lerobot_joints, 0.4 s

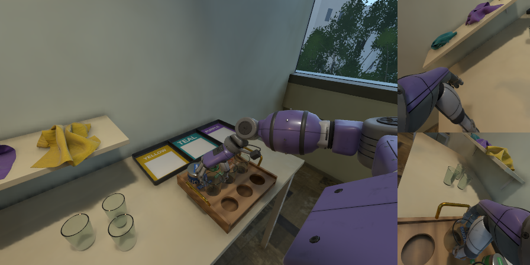R joints 64 86 -50 99 113 -50 -51, 444 -379 888, 0 -1 -100, 63 78 -1, 55, tips 16 12 124, 24 83 125, 6 82 125, -10 43 56. L joints 15 55 46 120 67 -94 3, 384 455 1003, 0 0 -100, -100 1 0, 96, tips 15 12 123, 21 -106 124, 4 -106 125, -13 -107 122. Torso joints 415. Base. Head -41 29. Camera 160 -60 1321, 65 -58 -49, -66 -75 0
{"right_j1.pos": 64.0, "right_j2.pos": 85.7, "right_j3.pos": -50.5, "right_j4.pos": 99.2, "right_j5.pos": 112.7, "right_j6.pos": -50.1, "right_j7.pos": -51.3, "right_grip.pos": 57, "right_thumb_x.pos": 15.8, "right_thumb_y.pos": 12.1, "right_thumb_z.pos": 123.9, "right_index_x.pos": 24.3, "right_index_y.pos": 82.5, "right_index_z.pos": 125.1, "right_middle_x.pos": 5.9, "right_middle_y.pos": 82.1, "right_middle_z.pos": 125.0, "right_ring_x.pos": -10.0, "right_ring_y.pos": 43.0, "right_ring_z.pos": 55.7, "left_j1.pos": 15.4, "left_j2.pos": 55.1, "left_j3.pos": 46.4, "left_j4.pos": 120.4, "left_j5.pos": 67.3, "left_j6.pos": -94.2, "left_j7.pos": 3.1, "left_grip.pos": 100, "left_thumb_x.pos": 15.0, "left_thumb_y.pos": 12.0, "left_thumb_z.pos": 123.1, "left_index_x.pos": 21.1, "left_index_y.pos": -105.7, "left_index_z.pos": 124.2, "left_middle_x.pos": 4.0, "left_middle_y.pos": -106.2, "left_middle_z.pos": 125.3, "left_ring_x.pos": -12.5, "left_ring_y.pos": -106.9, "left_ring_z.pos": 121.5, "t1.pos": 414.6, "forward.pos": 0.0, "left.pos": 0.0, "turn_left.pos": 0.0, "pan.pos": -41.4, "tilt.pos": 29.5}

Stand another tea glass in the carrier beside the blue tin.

{"right_j1.pos": 64.0, "right_j2.pos": 85.6, "right_j3.pos": -50.5, "right_j4.pos": 99.1, "right_j5.pos": 112.7, "right_j6.pos": -50.2, "right_j7.pos": -51.3, "right_grip.pos": 61, "right_thumb_x.pos": 15.7, "right_thumb_y.pos": 10.0, "right_thumb_z.pos": 124.0, "right_index_x.pos": 24.5, "right_index_y.pos": 85.0, "right_index_z.pos": 125.1, "right_middle_x.pos": 5.9, "right_middle_y.pos": 84.7, "right_middle_z.pos": 125.2, "right_ring_x.pos": -10.0, "right_ring_y.pos": 43.0, "right_ring_z.pos": 55.7, "left_j1.pos": 15.4, "left_j2.pos": 55.1, "left_j3.pos": 46.4, "left_j4.pos": 120.4, "left_j5.pos": 67.2, "left_j6.pos": -94.2, "left_j7.pos": 3.2, "left_grip.pos": 100, "left_thumb_x.pos": 15.0, "left_thumb_y.pos": 12.0, "left_thumb_z.pos": 123.1, "left_index_x.pos": 21.1, "left_index_y.pos": -105.7, "left_index_z.pos": 124.2, "left_middle_x.pos": 4.0, "left_middle_y.pos": -106.2, "left_middle_z.pos": 125.3, "left_ring_x.pos": -12.5, "left_ring_y.pos": -106.9, "left_ring_z.pos": 121.5, "t1.pos": 414.6, "forward.pos": -0.1, "left.pos": 0.2, "turn_left.pos": 0.0, "pan.pos": -41.4, "tilt.pos": 29.5}
